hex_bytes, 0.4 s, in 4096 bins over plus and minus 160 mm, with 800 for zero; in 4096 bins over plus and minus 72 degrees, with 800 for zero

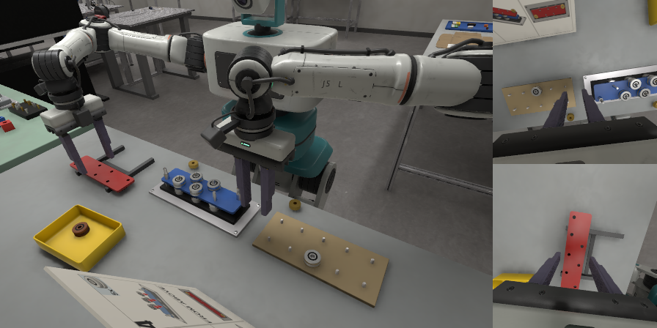R -429 436 626, 0 100 0, 55 0 83, 72. L 0 396 403, 0 100 1, -83 -1 56, 36. Base. Camera 492, -3 60 80, 100 5 0

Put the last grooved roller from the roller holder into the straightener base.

80080080080080080070782A35A84A800800800B7F800800800
